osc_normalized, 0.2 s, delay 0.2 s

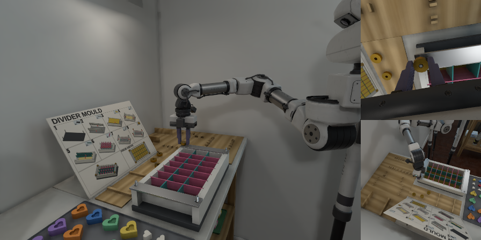R 747 -50 91, 0 0 -100, -100 -7 0, 27. Base. Camera 401 711 397, 42 -88 -24, -91 -42 -3

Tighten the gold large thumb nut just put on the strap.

[-0.003, 0.006, 0.000, 0.002, -0.001, -0.307, 0.23, 0.000, 0.000, 0.000]
